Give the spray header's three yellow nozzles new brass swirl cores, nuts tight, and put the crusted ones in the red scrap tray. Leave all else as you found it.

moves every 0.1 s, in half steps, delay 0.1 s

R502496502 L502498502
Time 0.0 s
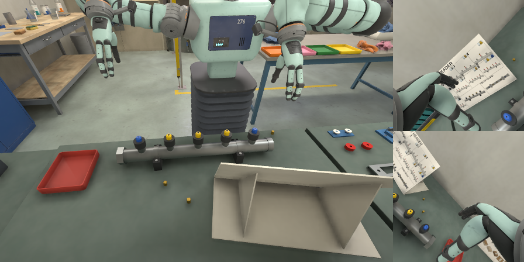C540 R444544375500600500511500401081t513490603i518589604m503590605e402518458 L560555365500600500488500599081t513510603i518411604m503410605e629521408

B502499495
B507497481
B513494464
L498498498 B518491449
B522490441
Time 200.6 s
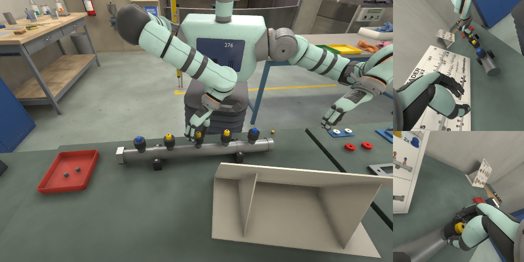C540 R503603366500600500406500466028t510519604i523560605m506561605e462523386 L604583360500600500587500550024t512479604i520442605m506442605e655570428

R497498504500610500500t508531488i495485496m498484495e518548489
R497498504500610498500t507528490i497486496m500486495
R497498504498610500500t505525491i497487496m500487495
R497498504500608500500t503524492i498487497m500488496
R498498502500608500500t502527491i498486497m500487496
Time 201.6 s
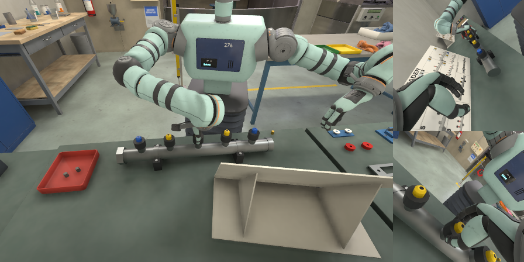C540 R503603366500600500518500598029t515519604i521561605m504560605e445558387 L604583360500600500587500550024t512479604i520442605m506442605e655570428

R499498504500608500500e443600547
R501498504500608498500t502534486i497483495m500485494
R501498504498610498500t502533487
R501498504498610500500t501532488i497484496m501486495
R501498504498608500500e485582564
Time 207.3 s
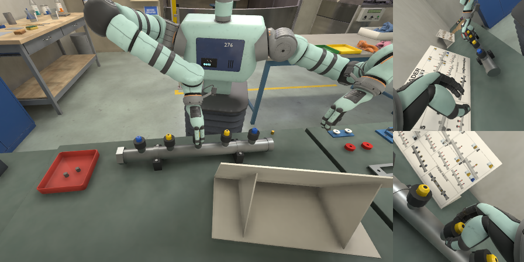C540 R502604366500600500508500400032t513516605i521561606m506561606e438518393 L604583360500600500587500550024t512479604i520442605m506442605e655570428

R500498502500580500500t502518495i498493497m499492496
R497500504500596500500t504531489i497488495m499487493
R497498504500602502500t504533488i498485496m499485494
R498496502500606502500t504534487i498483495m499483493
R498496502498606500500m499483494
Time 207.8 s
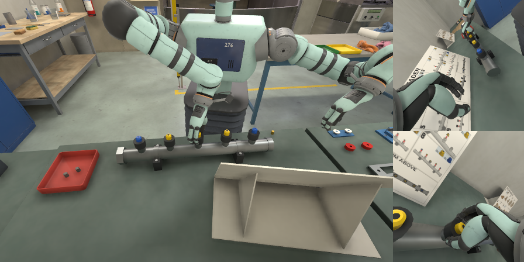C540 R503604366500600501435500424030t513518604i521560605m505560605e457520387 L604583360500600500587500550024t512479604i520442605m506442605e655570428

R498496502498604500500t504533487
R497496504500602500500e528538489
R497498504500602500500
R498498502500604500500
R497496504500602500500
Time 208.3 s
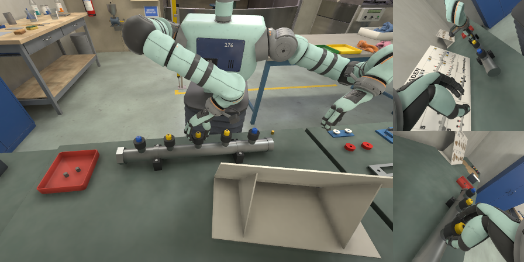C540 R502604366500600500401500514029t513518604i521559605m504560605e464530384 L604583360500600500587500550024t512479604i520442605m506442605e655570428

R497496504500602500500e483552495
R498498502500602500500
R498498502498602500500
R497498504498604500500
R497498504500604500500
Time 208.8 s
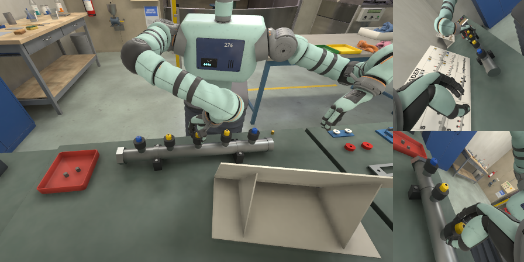C540 R502604366500600500456500590029t513518604i521559605m504560605e454546384 L604583360500600500587500550024t512479604i520442605m506442605e655570428

R497498504500602500500e437584522
R497498504500602498500
R497498504500604498500
R497498504500604500500
R499498504500604500500e456592556
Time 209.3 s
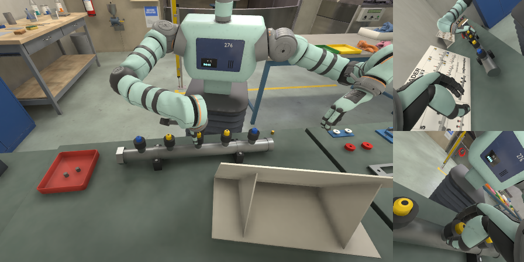C540 R502604367500600500551500586029t510518604i521559605m505561606e437569393 L604583360500600500587500550024t512479604i520442605m506442605e655570428

R501496504500606500500
R501496504500606500500
R502496502498598498500t513531488m500481492e484572556
R502496500498562498500t517531488
R500496500500524500500
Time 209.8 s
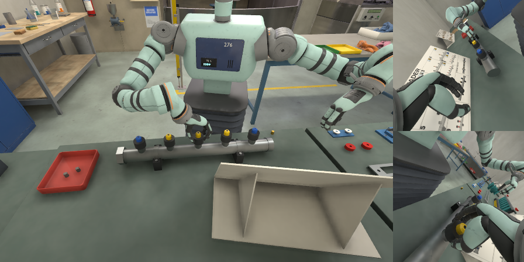C540 R502604367500600500599500512026t501520603i522557605m505561606e431589408 L604583361500600500587500550024t512479604i520442605m506442605e655570428

Rt521531488
Ri495484495m500483493
R497496506500500500500t516524493i496487497m500488496
Rt505508499i498495499m500496499
Rt499499500i501499500m500501500
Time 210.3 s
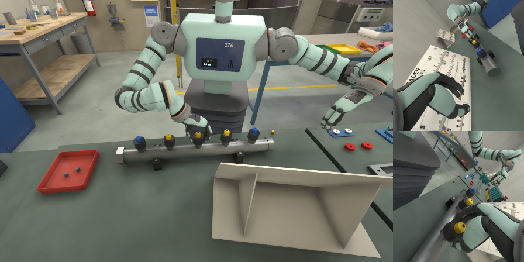C540 R502604366500600500600500507026t503520603i522559605m505560605e431589408 L604583360500600500587500550024t512479604i520442605m506442605e655570428

R499496506500502502500t500499500i501500500
Rt501498500i500501500m500501500
Rt501498500i500502500m500501500
R499498504500500500500t503493500i499506499m500505499
R499498504500502500500t508488501i499512500m500511500
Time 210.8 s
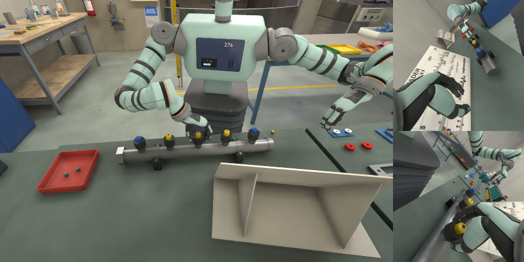C540 R502604367500600500600500506032t501517603i523561605m505563606e431589408 L604583360500600500587500550024t512479604i520442605m506442605e655570428

R497494504t510490501i498509500m501511499
R498484502500504500500t508495501i498505500m501505500
R500470502500506500500m501499500
R500444502500510500500t502501500
R506422503500512500500
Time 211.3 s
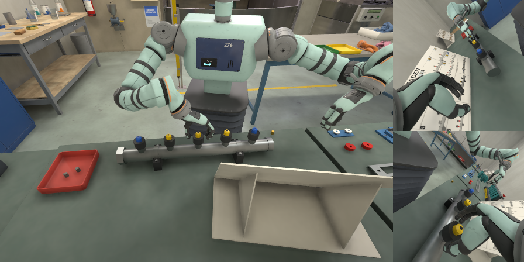C540 R502599367500600500600500502051t512507604i520570605m506571605e431586406 L604583360500600500587500550024t512479604i520442605m506442605e655570428

R532422505500512500500t501501500
R561436508500512500500
R585464512500512498500
R595496512498512498500e573510476
R577536511498514500500e561534498
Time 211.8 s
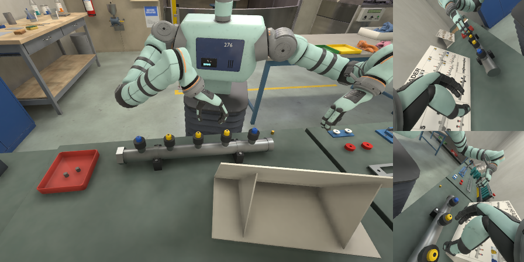C540 R517584368500600500600500490049t512508604i520570605m506570605e444581397 L604583360500600500587500550024t512479604i520442605m506442605e655570428

R551568509500514500500e530542517
R523572506500512498500e502536523
R504562503498512498500e491534527
R496546501498512498500
R497530504498512500500
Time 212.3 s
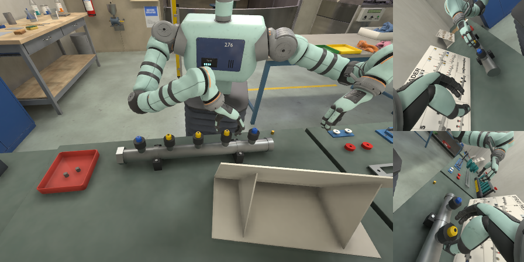C540 R527601369500600500598500478049t513508604i520570605m506570605e447591402 L604583360500600500587500550024t512479604i520442605m506442605e655570428

R499514504
R500502502500502500500
hold
hold
hold
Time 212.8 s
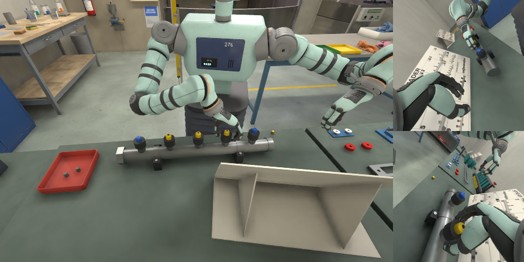C540 R527604369500600500597500474049t513508604i520570605m506570605e447592403 L604583360500600500587500550024t512479604i520442605m506442605e655570428

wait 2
Rt500506500i500494500m500494500
R498498502500498500500t500512500i500488500m500489500
R498498502500496500500t500512500i500488500m500488500
R497496504500490500500t500505500i499498500m500498500
R499496504500454500500t502519495i499492498m499493497
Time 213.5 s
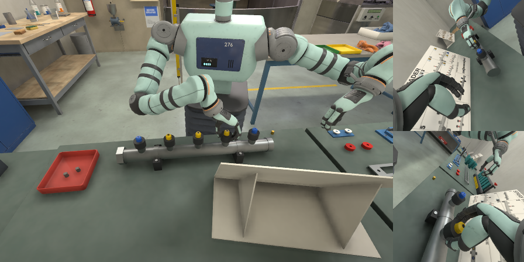C540 R527604369500600500597500478033t513516604i520562605m506561606e446591403 L604583360500600500587500550024t512479604i520442605m506442605e655570428

R499498504500416500500t504535486i498483495m499485493
R498498502500398500500t505543478i498477493m499478490
R500496502500392500500m500479491
R500496502500390500500t504543478i497476492m500476490e547420449
R500496502500390500500
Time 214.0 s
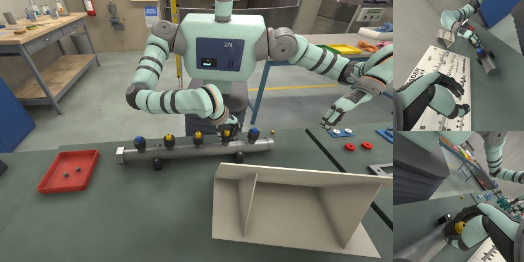C540 R527604369500600500576500565029t514520604i522560605m505561605e452574391 L604583360500600500587500550024t512479604i520442605m506442605e655570428

R499496504500390500500t504542478m499477490
R499496504498390500500t504539481i495480494m499479492
R500496502498390500500t504536484i496483495m499482493
R500496502498390502500t503533487i496484496m500483494
R499496504498390502500t502530488i497484495m500484494
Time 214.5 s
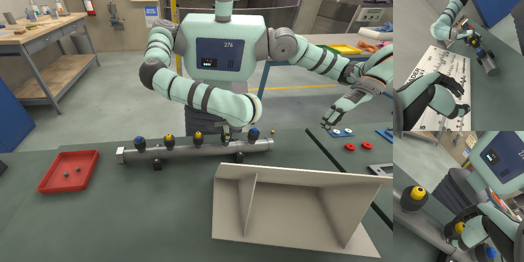C540 R527604369501600500483500599029t513519604i521560605m504561605e473549384 L604583360500600500587500550024t512479604i520442605m506442605e655570428

R497496504498390502500t502529490i497485496m500485495
R497498504498390502500t501528490i498485496e563446513
R497496504498388502500t501527491m501486495
R498496502500388502500m501486495
R498496502500390502500t501528490
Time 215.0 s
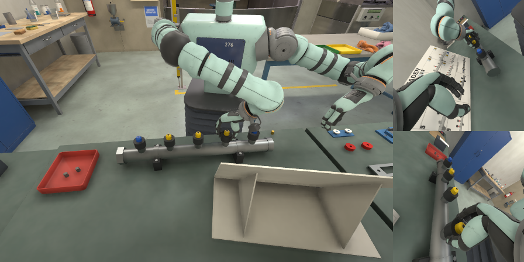C540 R527604369500600500406500535030t513518604i520560605m505561605e488533387 L604583360500600500587500550024t512479604i520442605m506442605e655570428

R498496502498390500500t502530489m500485494e497458506
R498496502500390500500t502531488i498485495m500484494
R498496502500392500500t503533487i498484495
R498496502500392500500m500483494e462466500
R496496501500392500500t504534486i497484495m500483493
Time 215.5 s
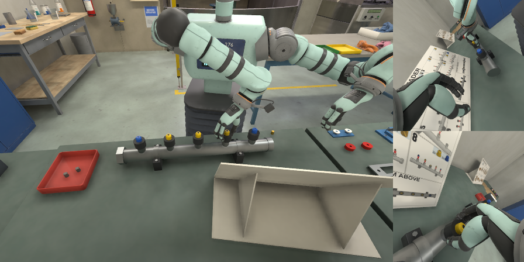C540 R527604369500600500423500436029t512518604i521559605m505561605e482522388 L604583360500600500587500550024t512479604i520442605m506442605e655570428

R496496501500392500500
R498496502500392500500e428482496
R498496502500392498500t503533487m499484494
R496496501500392498500
R496496501500392498500
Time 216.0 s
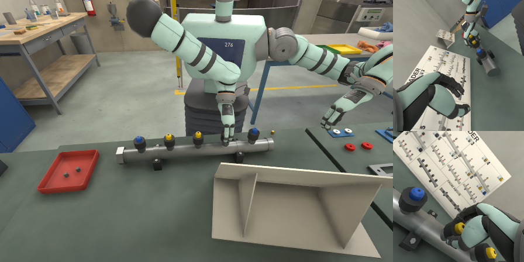C540 R527604369499600500516500401029t513518604i520560605m505560605e462517388 L604583360500600500587500550024t512479604i520442605m506442605e655570428

R498496502500392500500
R496496501500398498500
R496496499501438496500
R498496500501480496500
Rt501534486m501483493
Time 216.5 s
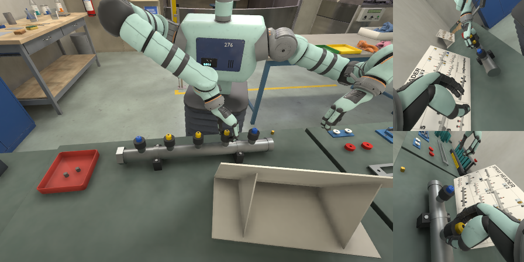C540 R527603369500600500576500435029t513519604i520560605m504560605e449517390 L604583360500600500587500550024t512479604i520442605m506442605e655570428

hold
Rt501526492i499487497m500487496
R498496502500502500500t501509498i499496499m499495499
Rt501500500i500501500m499500500
R498498502500504500500t501499500i499501500m500501500
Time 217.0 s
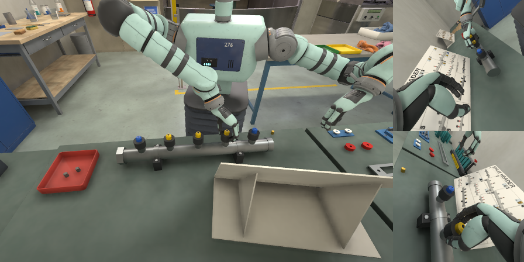C540 R527603369500600500575500434031t513517604i520561605m504561606e449517390 L604583360500600500587500550024t512479604i520442605m506442605e655570428

R498498502500512500500t501498500i499502500m500502500
R498498502500546500500t500498500i499502500m500502500
R498498502500582500500t500494500i500506500m500505500
R500496502500602500500t500492500i500509500m500507500
R502496502498610500500t500495500i500506500m501504500
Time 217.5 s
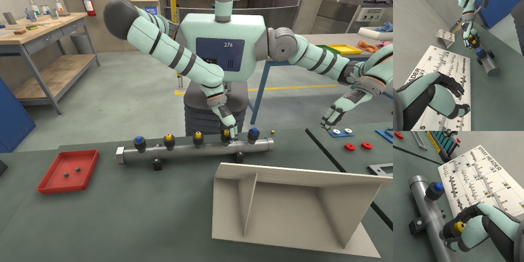C540 R527603369500600501531501405043t513512604i520568605m504567606e457519388 L604583360500600500587500550024t512479604i520442605m506442605e655570428

R502498502498612502500i500501500
R499498504500610502500
R497498504500610502500t500501500
R497496504498612502500
R499496504498612502500
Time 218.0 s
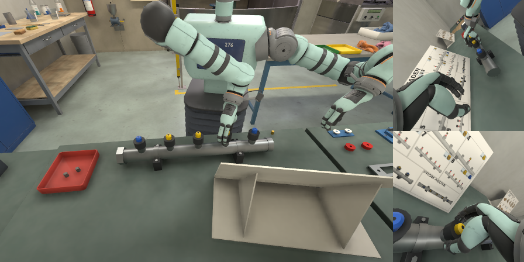C540 R527603369500600500433500426046t513510604i520569605m505568606e479521387 L604583360500600500587500550024t512479604i520442605m506442605e655570428

R499498504500610500500
R500498502500608500500
R498498502500610500500e523544498
R497498504500610500500
R497498504500608500500
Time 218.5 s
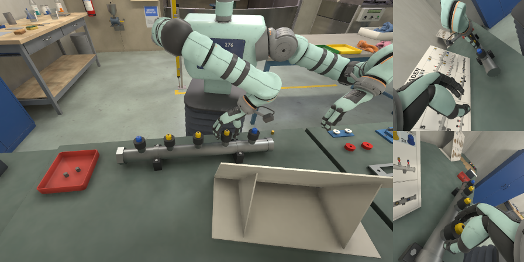C540 R527603369500600500402500522046t513510604i520569605m505568606e487531387 L604583360500600500587500550024t512479604i520442605m506442605e655570428

R500498502500606500500
R498498502500608500500e469558489
R497498504498608500500
R495498503498608500500
R495498503500608498500
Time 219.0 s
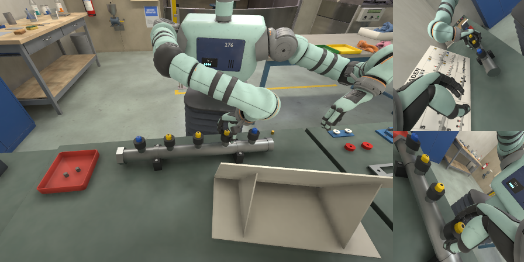C540 R527603369499600500469500595046t513510604i520569605m505568606e477547384 L604583360500600500587500550024t512479604i520442605m506442605e655570428

R497498504500608498500e420588505
R500498502500610498500
R498498502500602498500
R498498502500564498500
hold
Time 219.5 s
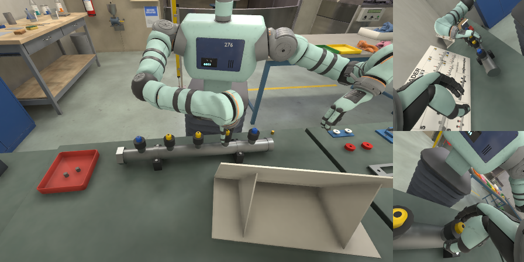C540 R527603369500600500554500584046t513510604i520569605m505568606e458568388 L604583360500600500587500550024t512479604i520442605m506442605e655570428

hold
R500496502500500500500
hold
hold
R497498504498498500500t500503500i500497500m500497500
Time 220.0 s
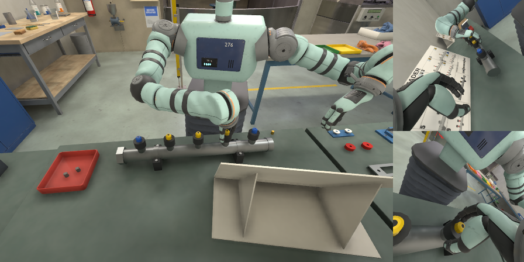C540 R527603369500600501556499583046t513510604i520569605m505568606e457568388 L604583360500600500587500550024t512479604i520442605m506442605e655570428

Rt500508500i500492500m500491500
R500498502500496500500t500506500i500493500m500494499
R500498502500488500500t500513498i500494499m500494498
R499498504500454500500t502527492i499488497m500487495
R499496504500416500500t504541482i498480494m499480492
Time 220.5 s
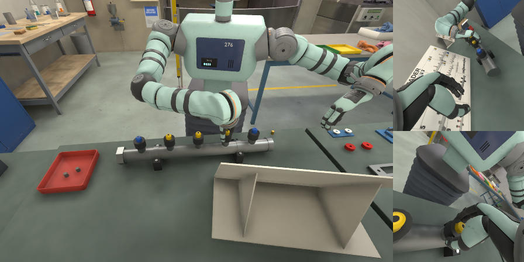C540 R527604369500600500541500591031t513518604i520561605m505562605e460564386 L604583360500600500587500550024t512479604i520442605m506442605e655570428

R500496502500398500500t505543478i498479493m499479491
R500494502498392500500t505544477i497477492m499477490
R499494504498390500500
R499494504498390502500i497476492e578434509
R497494504500388502500t502542477m501478491
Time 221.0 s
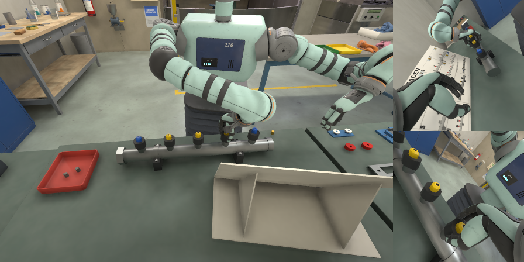C540 R527604369501600500445500584028t516520604i518561605m503560604e481542385 L604583360500600500587500550024t512479604i520442605m506442605e655570428

R497494504500388502500t501541478i499477492
R497494504500390502500t501540479i499478493m502479492
R497494504500390500500t500539481m502480492
R495494503500390500500t500538482i499479494m502481492e497458506
R495494503498390500500t499537483i499480494m501481492
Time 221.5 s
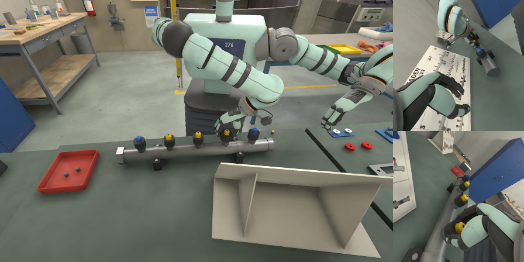C540 R527603369500600500400500493029t515519604i519560605m503560605e487528387 L604583360500600500587500550024t512479604i520442605m506442605e655570428

R496496501500392500500t499535485i499482495m501482493
R496496501500392500500t499533487i499484496m501484494e462466500
R497496504500392500500t499532487i499486496m501485494
R495496503500392500500t500530489i499487497m501486495
R496496501500392500500t500529490i499488497m500486495e428480496
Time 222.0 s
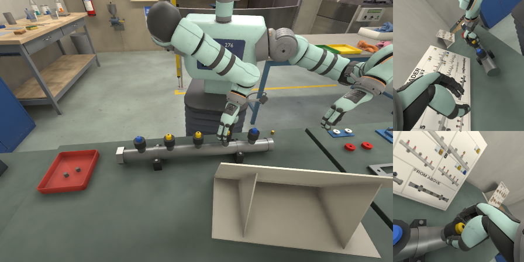C540 R528603369500600500455500411030t512518604i520560605m506561605e476519388 L604583360500600500587500550024t512479604i520442605m506442605e655570428

R496496501500392498500t500528491m499487496
R496496501500392498500t500527491i498489497
R496496501500390498500t500526492i498490498m499488496
R496496501500390498500t501527491i498489497m500487495
R496496501500398498500t502531488i498486496m500484494
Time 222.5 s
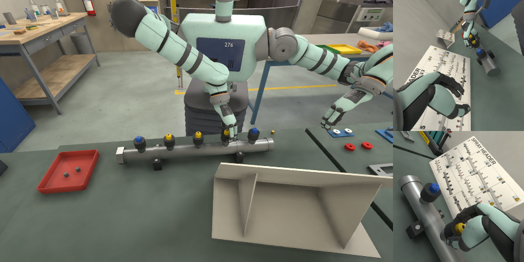C540 R528603370499600500555500416030t511518604i520560605m505561605e453518389 L604583360500600500587500550024t512479604i520442605m506442605e655570428

R496494499500438498500t503534486i498484495m500483493
R496494499500480498500t504539482i498481494m499479491
Rt505542479i497479493m499477490
hold
Rt503532487i498484495m499483493
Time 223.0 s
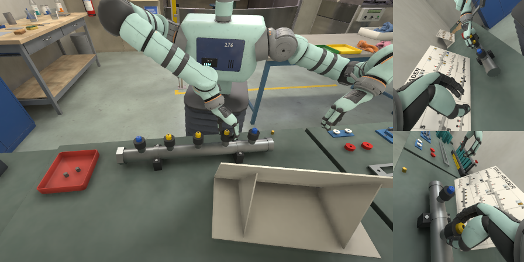C540 R527603370500600499576500435029t512519604i520560605m507561605e448517390 L604583360500600500587500550024t512479604i520442605m506442605e655570428

Rt501512497i500494499m499494498
R498496500502504500500t500499500i501500500m499500500
R498496500500506500500t500499500i500501500m499501500
R498496500500512498500t500498500i499502500m499502500
R498496502500546498500t500499500i499503500m500502500
R498498502500584500500t500494500i499506500m500505500
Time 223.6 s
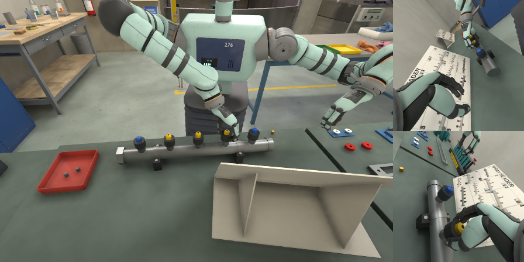C540 R527603369500600500570500428035t512516604i521562605m505564606e449518389 L604583360500600500587500550024t512479604i520442605m506442605e655570428

R500498502500604500500t501493500i499509500m500507500
R502496502500610500500t501494500i500506500m500504500
R502496502498612502500t501498500i500502500
R500498502498612502500
R497498504500610500500
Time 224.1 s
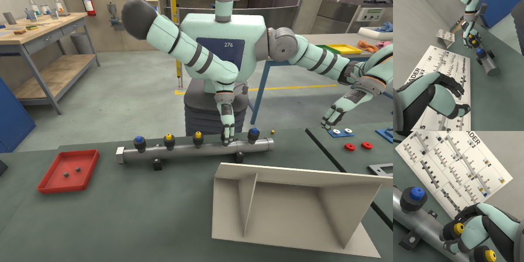C540 R527603369500600500479500402047t512510604i520570605m506569606e471519387 L604583360500600500587500550024t512479604i520442605m506442605e655570428

R497498504500610500500
R497498504500612502500
R499498504500612502500
R501498504498610500500e537546498
R500496502498610500500
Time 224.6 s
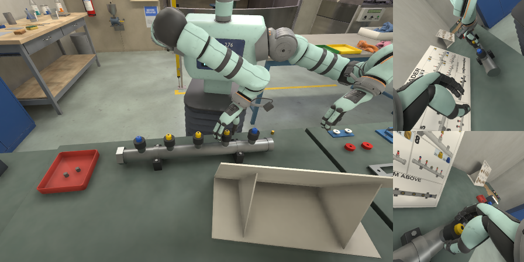C540 R527603369500600500405500469047t513510604i520569605m506569606e486527387 L604583360500600500587500550024t512479604i520442605m506442605e655570428

R498498502500608500500
R497498504500608500500
R497498504500608500500
R498498502500608498500
R498498502500608498500e451566488
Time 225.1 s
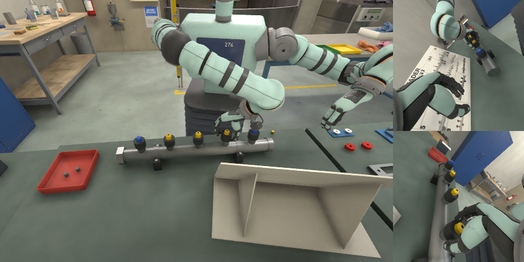C540 R527603369500600500426500567047t513510604i520569605m506569606e484539385 L604583360500600500587500550024t512479604i520442605m506442605e655570428

R497498504500608500500
R495500503500608500500
R497498504500608500500
R498498502498610498500e420596515
R498498502498610498500
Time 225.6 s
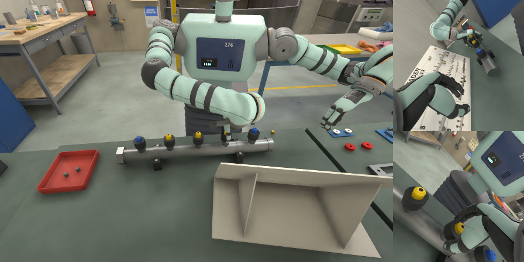C540 R527603369499600500519500598047t513510604i520569605m506569606e463561385 L604583360500600500587500550024t512479604i520442605m506442605e655570428

R498498502498610498500
R499496504500602498500
R499496504500564498500
R500496502500522498500
hold
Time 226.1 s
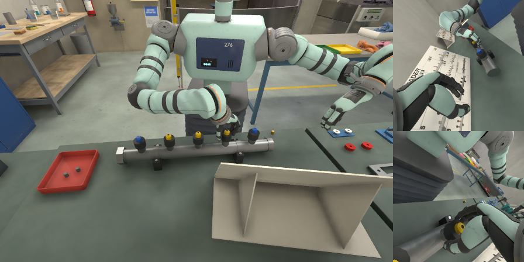C540 R527603369500600500584500554047t513510604i520569605m506569606e451578393 L604583360500600500587500550024t512479604i520442605m506442605e655570428

hold
hold
hold
hold
R499498504e506506501
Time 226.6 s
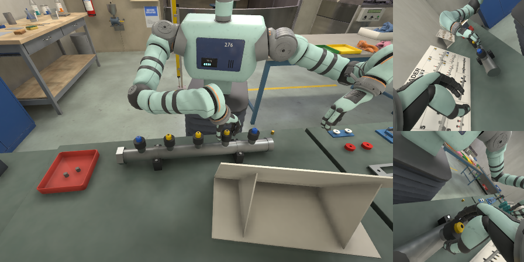C540 R527603369500600500584500554047t513510604i520569605m506569606e451578393 L604583360500600500587500550024t512479604i520442605m506442605e655570428

R499498504
hold
hold
Rt500506500i500494500m500494500
R497496504500498500500t500512500i500489500m500488500
R497496504500496500500t500509500i500491500m500491500
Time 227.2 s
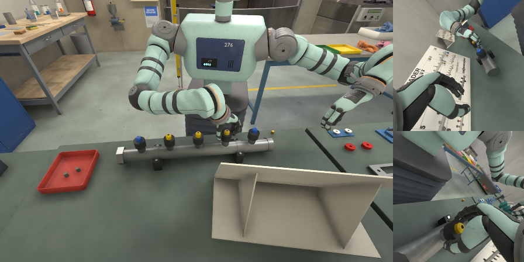C540 R527603369500600500584500554042t513512604i520567605m506566606e452579393 L604583360500600500587500550024t512479604i520442605m506442605e655570428

R500498502500488500500t501512498i499495499m499495498
R500498502500454502500t503527491i498489497m499489495
R498498502498418502500t505542480i497481493m499481491
R500496502500398500500t505544477i498479493m500480491
R499496504500392500500t504544477i498476492m500478491
